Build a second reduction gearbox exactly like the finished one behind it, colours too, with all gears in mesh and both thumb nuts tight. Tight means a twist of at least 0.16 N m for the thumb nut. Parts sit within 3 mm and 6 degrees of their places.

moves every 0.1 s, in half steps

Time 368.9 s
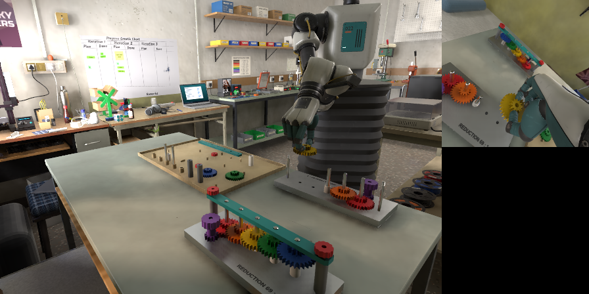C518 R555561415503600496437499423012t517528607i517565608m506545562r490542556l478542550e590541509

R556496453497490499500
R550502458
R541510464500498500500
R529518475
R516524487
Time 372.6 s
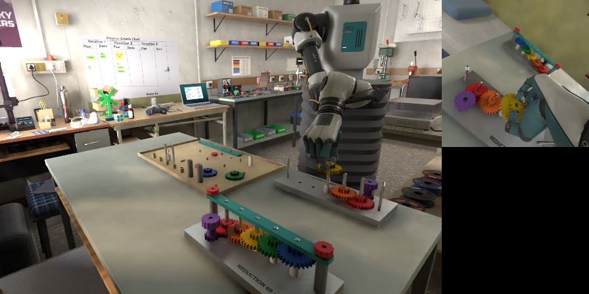C518 R566570406507599492436498423012t518528606i517565608m506545562r490542556l478542550e597538506

R502510499
R503508501500498500500
R503506503
R503506503
R503508501t499502498
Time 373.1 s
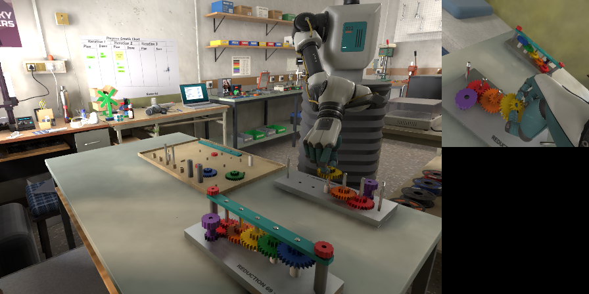C518 R566573406507599492437498423012t518528606i517565608m506545562r490542556l478542550e597538506

R503508501
R503508501498498501500
R503506503t499502499i501495497m500500501
Rt499500500i501497498m500500502r500500501l500499501
R501500502500500500500m500499503r500500503l501499503
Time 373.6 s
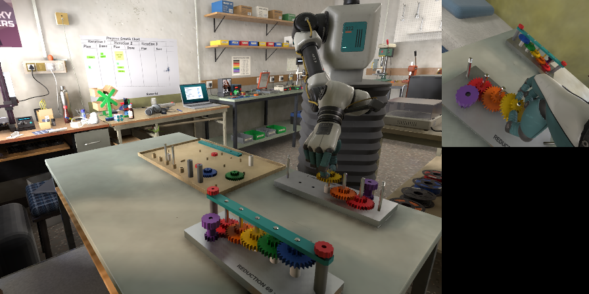C518 R566576406507599491437498422012t517528607i518565608m506545563r490542556l478542551e597539507

R500500500m500499504r500499503
R500502500r500499503l501499503
R500502500
R501502502
R503500501
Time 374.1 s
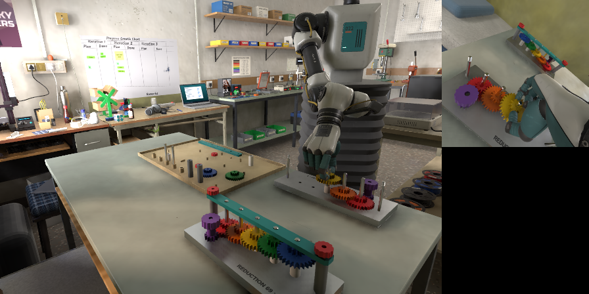C518 R566577406507599492437498422012t517527607i518565607m506544567r490541560l479540554e597539507

hold
hold
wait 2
R501498502t499502499
R501500502r500500499l500500499
R501502502t500502499i500496499m500500499
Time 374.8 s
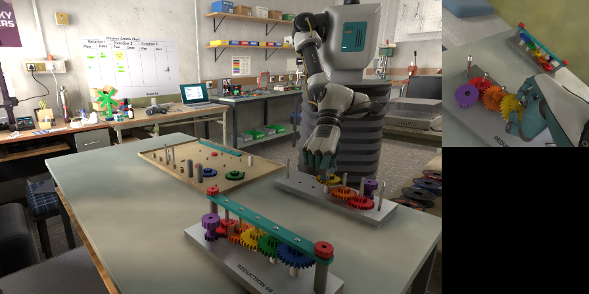C518 R566578406507599492437498422012t517528607i518565607m506544567r490541560l479540554e597539507

R501502502
hold
R503500501r499501499l500501500
R502500499
R502502499
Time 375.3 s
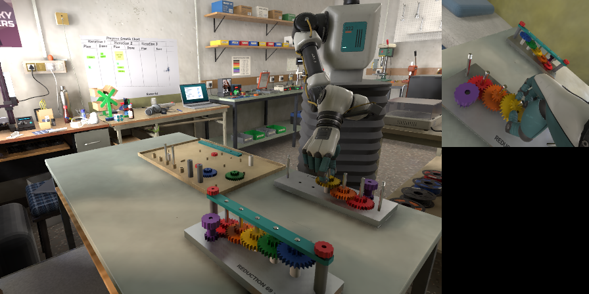C518 R566579406507599492437498422012t517528607i517565608m506544566r490542559l479541553e596539507

R503502501
hold
hold
R503498501
R503502501
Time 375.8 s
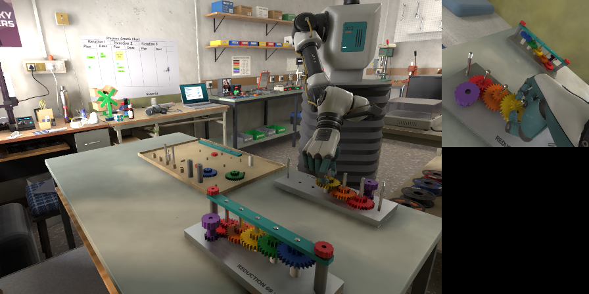C518 R566580406507599492437498422012t517528607i517565608m506544566r490542559l478541553e596539507

R501502502
R502502504
R502500504
R502500504
R501500502i501496498m500500499l500500499
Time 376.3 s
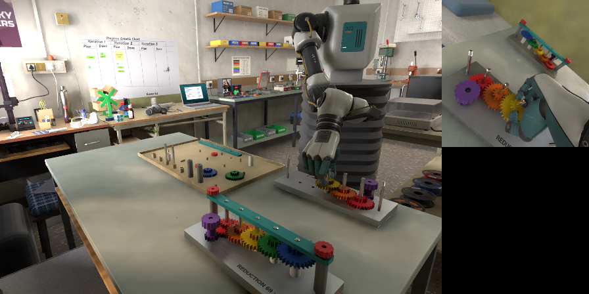C518 R566581406507599491437498422012t517528607i517565608m506544566r490542559l478541553e596539507

Rr500500499
R503496501t500503499i501495498m500501498
Rr500501498l500500499
Rt500503498m500501498l500501499
hold
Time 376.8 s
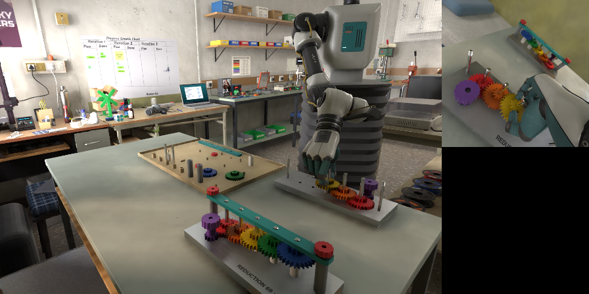C518 R566581406507599492437498422012t517528607i518565608m506545564r490543557l478541552e596539507

hold
hold
Rr500500499
Rt500501499i500498499
Rt500499500i500501500r500500501
Rt500497500i500503500r500500501
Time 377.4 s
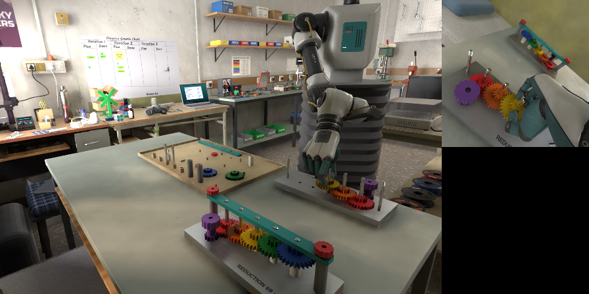C518 R566581406507599492437498422013t518527606i517566608m506545563r490543557l478542551e596539507

Rt499495501i499505500
Rt499493502i499506500m500499504r500498502l501498502
Rt499496500m500500506r500498504l500499503
Rm500500506r500500504l501498505
Rm500500506r500499503
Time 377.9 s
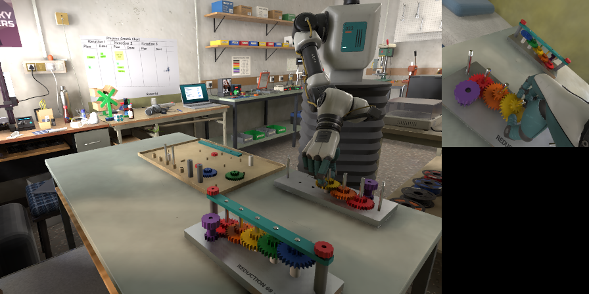C518 R566581406507599492437498422022t517521607i517572608m506545569r490542561l478540556e596539507

R501494502m500499505r500500502l500500503
R501486502i500499500m500499504r500500502l500500502
R503474501t500501500r500500502l500499502
R504460500r500500502l501499502
R504454500r500500502
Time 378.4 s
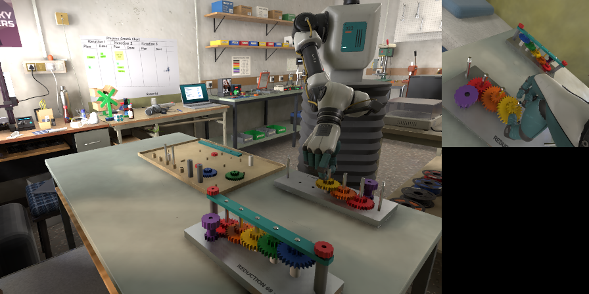C518 R566575406507599491437498422020t517522607i517571608m506544574r490541564l479539559e597539507

R503454501r500500502
R503456501
R503458501r500499501
R503464501
R503474503
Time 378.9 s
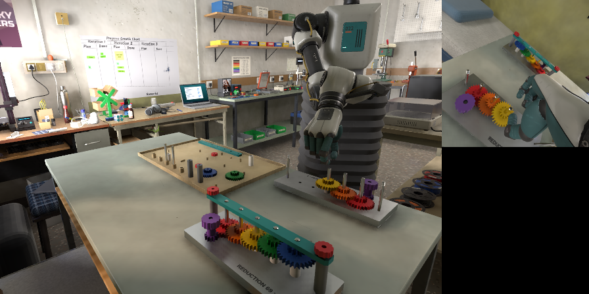C518 R566566406507599491437497422020t517522607i517571608m506544574r490540566l479539559e597537505

R503484503
hold
hold
hold
R497494503t501505500i501495500
R490488506
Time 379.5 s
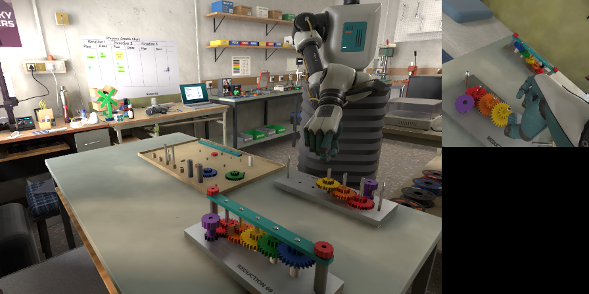C518 R566565406507599492437498422017t517525607i517569608m506544574r490540566l479539559e597537505

R479482513i501495500
R469478519t500502500i500497500
R452478531502504499500
R438482539503510501500t500502500
R428490547503514501500t500500499i500497499
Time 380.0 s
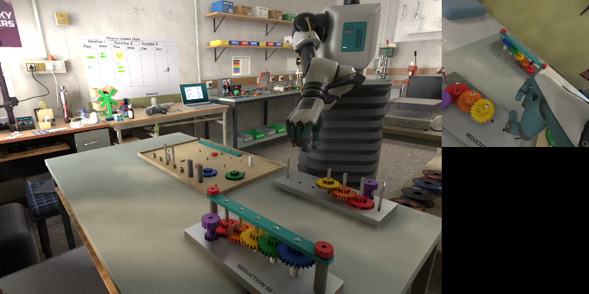C518 R554561413506600492434498425011t517529607i517565608m506544574r490540566l479539559e591539507

R424496551503516501500t500501500i500499500
R419498551503516501500
R417498550503516501500i500501500
R417498550503518501500
R421498550503518501500
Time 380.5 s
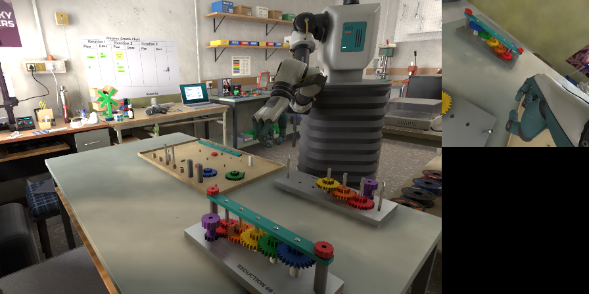C518 R533561426505600493424499435010t517529607i518564608m506544574r490540566l479539559e576543514

R421496550503516503500
R423496549503516503500
R419496551503518501500
R417496551503518501500
R417496551503516501500
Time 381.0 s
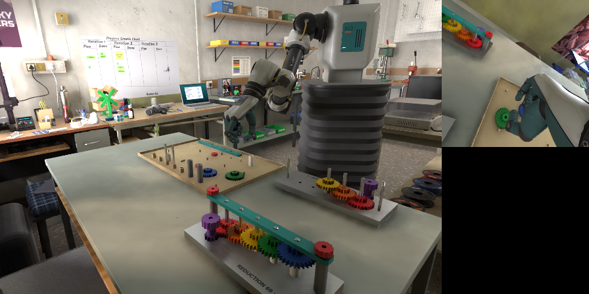C518 R511561438503600495415500448010t517529607i518564608m506544574r490540566l479539559e559542523

R418496549503516501500
R422496547503516501500
R422496547503518501500
R423496549503518501500
R420496552503518503500
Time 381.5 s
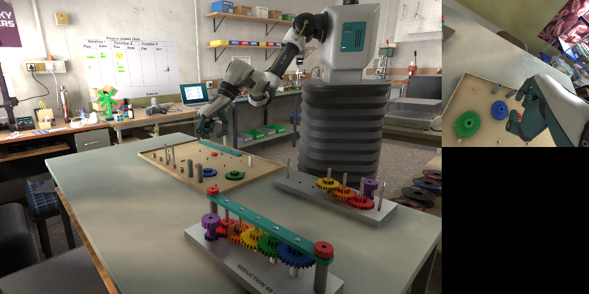C518 R490561451502600497408501461010t517529607i518564608m506544574r490540566l479539559e543537533

R420496552503516503500
R420496552503516501500
R419494551503516501500
R417494551503518501500
R420494546503518501500
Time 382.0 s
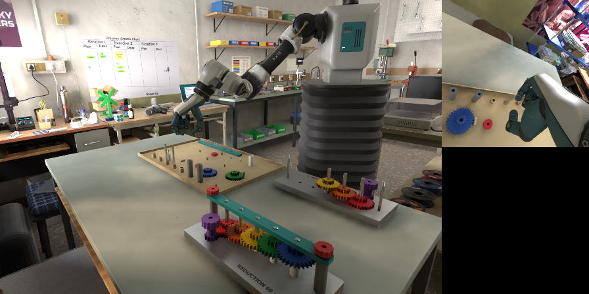C518 R469561464501600500403501475010t517529607i518564608m506544574r490540566l479539559e530528542

R420494546501516502500
R427498543501510502500
R431504543501506502500
R447514535
R463520526
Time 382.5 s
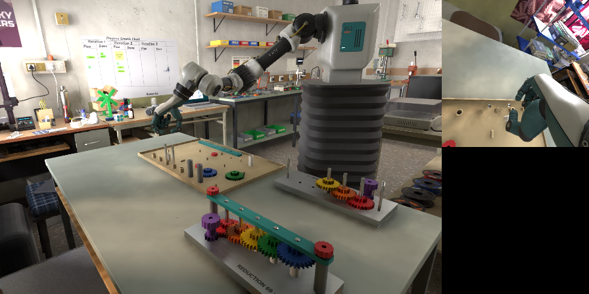C518 R451563474501600500402501482010t517529607i518564608m506544574r490540566l479539559e523521545

R481520517
R490512508
R497504503
hold
hold
R504500498
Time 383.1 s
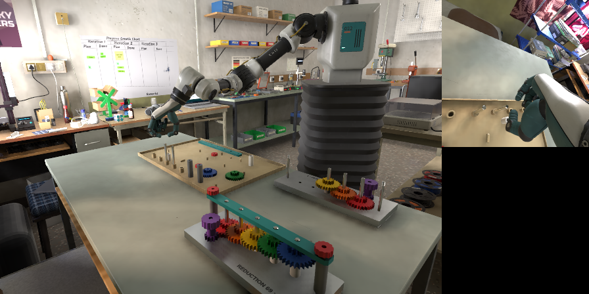C518 R449566475500600500402500482010t517529607i518564608m506544574r490540566l479539559e523521545

R503502497
R504508494
R504514494
R502520495
R499524498
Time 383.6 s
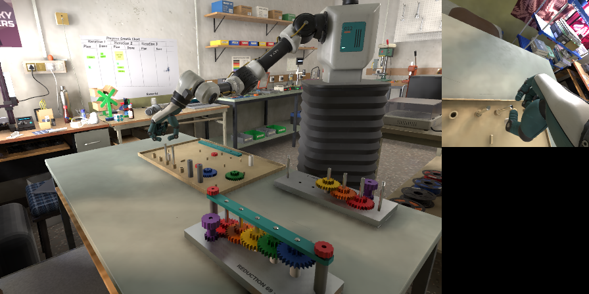C518 R449570474500600500402500482010t517529607i518564608m506544574r490540566l479539559e525523542

R501522497
R502518499
R503512501
R503508501
R501502502
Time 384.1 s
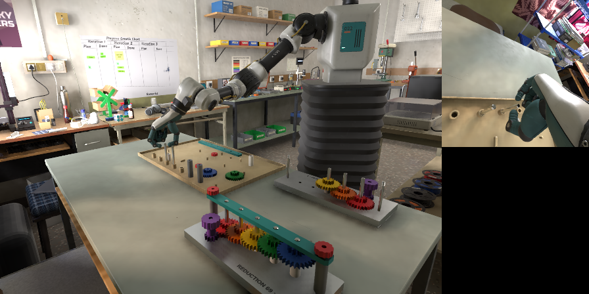C518 R449575474500600500402500482010t517529607i518564608m506544574r490540566l479539559e527525540

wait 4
R503496503
hold
hold
hold
Rt500505500i500495500
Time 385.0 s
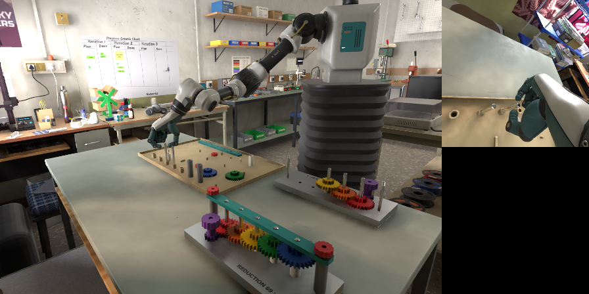C518 R449576474500600500402500482010t517529607i518564608m506544574r490540566l479539559e527525540

hold
Ri500495500
Rt500502500i500495500
Ri501495500
Rt500497500i501495500
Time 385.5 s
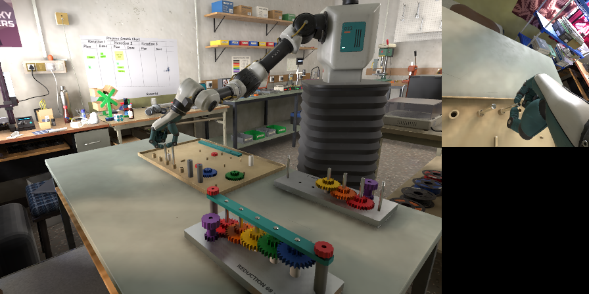C518 R449576474500600500402500482001t517535607i518557608m506544574r490540566l479539559e527525540

Ri501495500
Rt500499499i500499499
Rt500504498i500498498m500500499r500500499l500500499
Rt500506498i500497498m500500497r500500497l500500497
Ri500498499
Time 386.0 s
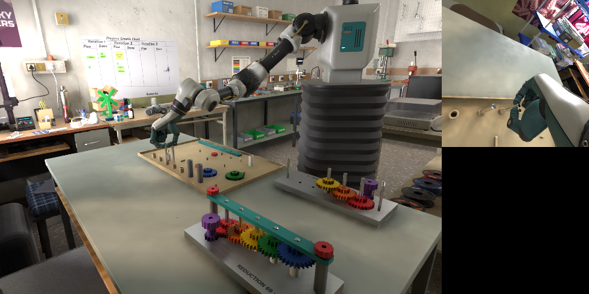C518 R449576474500600500402500482000t517534606i519554607m506544573r490540565l479539558e527525540

Rt500502499m500500497r500500497l501500497
Rt501502499m500500497r500500497
Rm500500497l500501498
Rm500500497r500501498
Rl500501499
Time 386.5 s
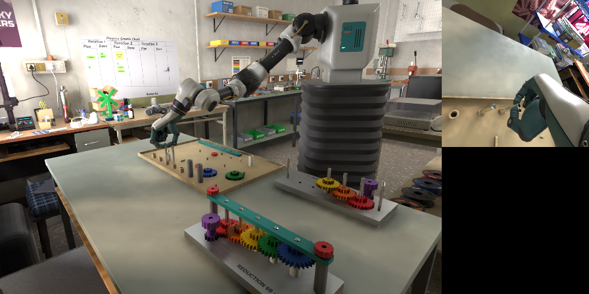C518 R449576474500600500402500482000t518535606i519554608m507544568r490541561l479540555e527525540

Rt500502499i501497498r500501499l500501499
Rm500500499r500501498
hold
hold
R503494501m500500499
R503492503l500500499
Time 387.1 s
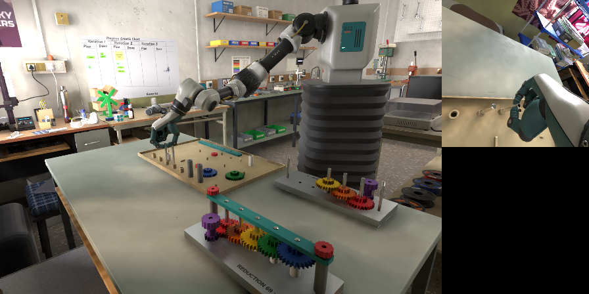C518 R449576474500600500402500482000t518535606i519554607m507544566r490542559l479541554e527525540

R503486503
R503484501r500501499
R503482501t500503499
R504484500i500496498m500501499
R504486500
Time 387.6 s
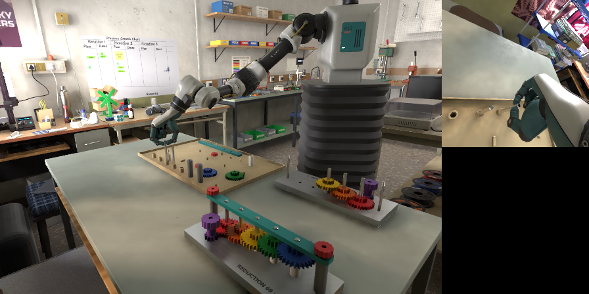C518 R449573474500600500402500482000t517535606i519554607m507544565r490542558l478541553e526524541

hold
R502492499
hold
R503496501
hold
hold
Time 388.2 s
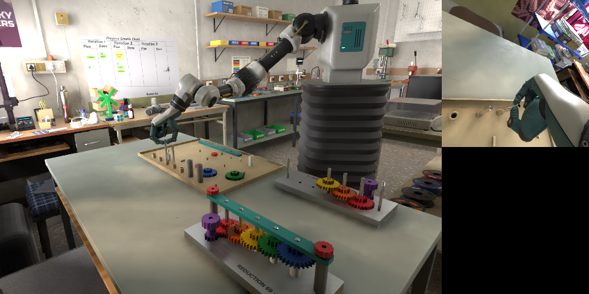C518 R449572474500600500402500482000t517535606i519554608m507545565r490542558l478541553e526524541

R503492501
R503488501
R503476501
R503466501
R502454499
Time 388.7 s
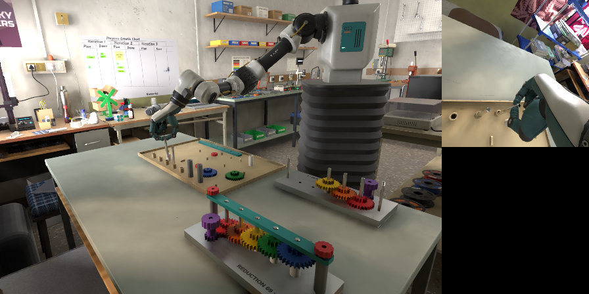C518 R449568474500600500402500482000t517535606i519554607m507545565r490542558l478541553e525523542

R503446501
R506434500
R512430497
R529438486500494500500
R548450476500488500500
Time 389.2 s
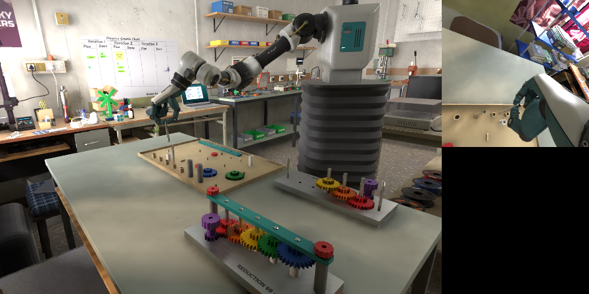C518 R452553471500600500402500479000t517535606i519554607m507545565r490542558l478541553e521518545

R562468472502486499500
R568484472502486499500
R571494467500484500500
R571498462500484500500
R570498460499484498500
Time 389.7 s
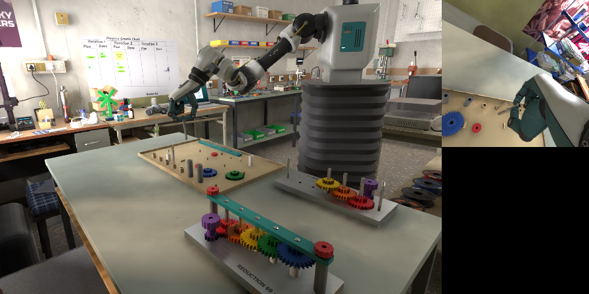C518 R469551463500600501406500467000t517535606i519554607m507545565r490542558l478541553e524522544

R570496460499484498500
R569494463500484500500
R568494465500484500500
R568496465500484500500
R568498465500484500500
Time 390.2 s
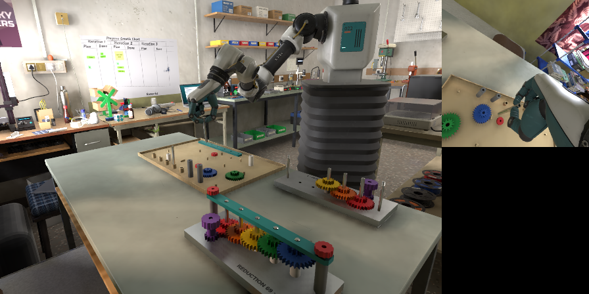C518 R486550453500600500411500453000t517535606i519554607m507545565r490542558l478541553e533530537

R570498465500486500500
R572496464500486500500
R572498464500484500500
R572496464500484500500
R570498465500484500500
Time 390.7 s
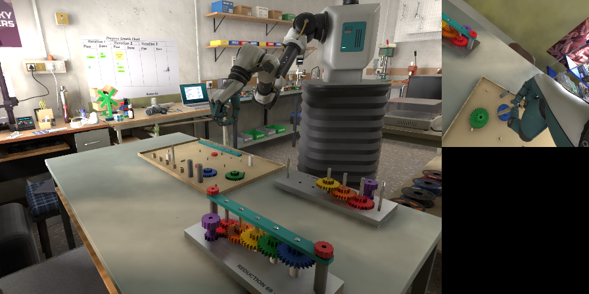C518 R504550444500600501419500442000t517535606i519553607m507545565r490542558l478541553e546537527

R569500463499484498500
R568500465499484498500
R568498465500484500500
R568496465500484500500
R570498465500484500500
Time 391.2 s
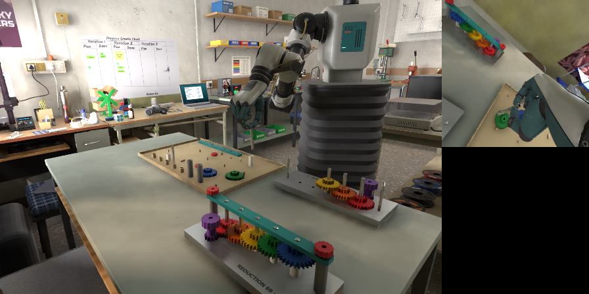C518 R521551434500600501428501431000t517535606i519553607m507545565r490542558l478541553e561541518

R569498467500486500500
R570500469498486501500
R571496467498484501500
R571492467500484500500
R572492464500484500500
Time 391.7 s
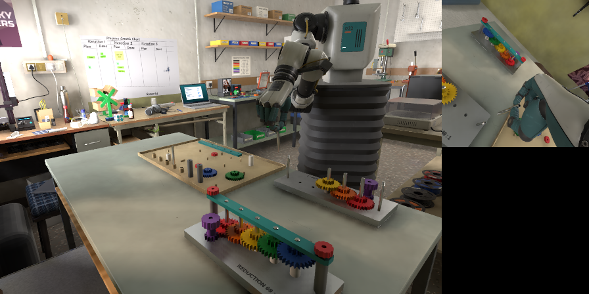C518 R539551425500600500438500422000t517535606i519553607m507545565r490542558l478541553e576541511

R574496463500486500500
R571496462500488500500
R570496465
R566506471
R559520476
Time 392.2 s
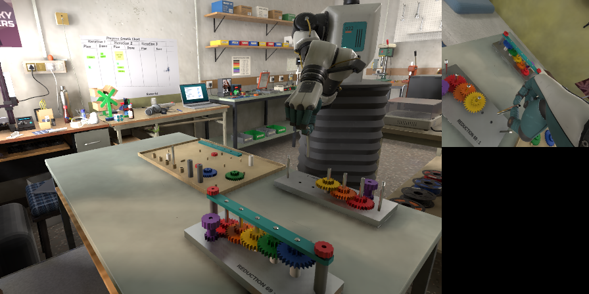C518 R556552416500600501443500418000t517535606i519553607m507545565r490542558l478541553e590537504

R543534482
R523540488
R507540497
R502532499
R500520500
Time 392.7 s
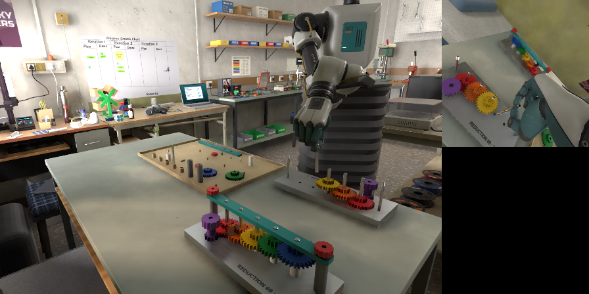C518 R560562413500600501443501418000t517535606i519553607m507545565r490542558l478541553e595538506

R502510499
hold
hold
hold
R502498504
R500502504498500501500
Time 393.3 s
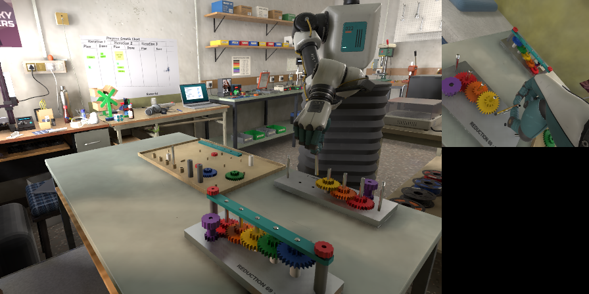C518 R559563413500600500443500418000t517535606i519553607m507545565r490542558l478541553e594539506

R500506504497500503500
R501510502496500506500
R501512502497498508500
R501514502497498508500
R501518502496500506500
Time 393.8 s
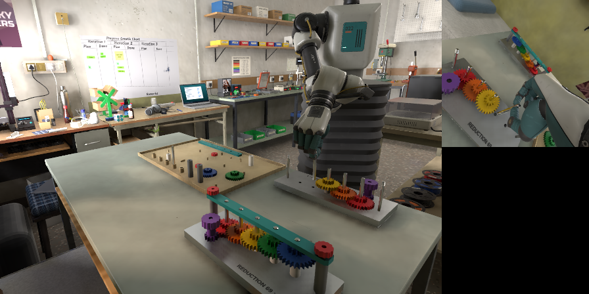C518 R559567413495600498444495417000t517535606i519553607m507545565r490542558l478541553e595540509

R501518502
R499516503
R501512502
R503508501
R503502501
